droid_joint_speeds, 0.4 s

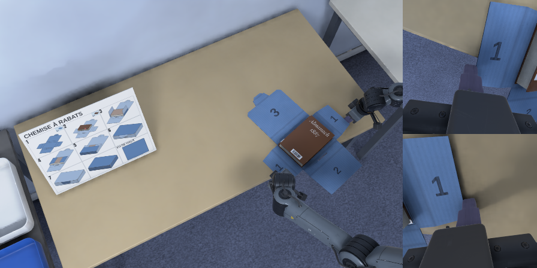R joints 3 18 -5 79 -40 -64 55, 454 -302 14, 17 -1 -99, -17 -99 -2, 0. L joints 22 5 -14 51 -46 -49 46, 521 98 4, 12 -35 -93, -16 -93 33, 0. Torso joints 599. Base. Camera 430 686 1520, 27 -33 -90, -77 -64 0

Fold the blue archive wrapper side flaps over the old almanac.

[-0.24, 0.05, 0.20, 0.15, -0.06, 0.58, 0.02, 1.00, -0.18, 0.05, -0.01, 0.32, 0.07, 0.05, 0.04, 1.00, 0.000, 0.000, 0.000, 0.000]
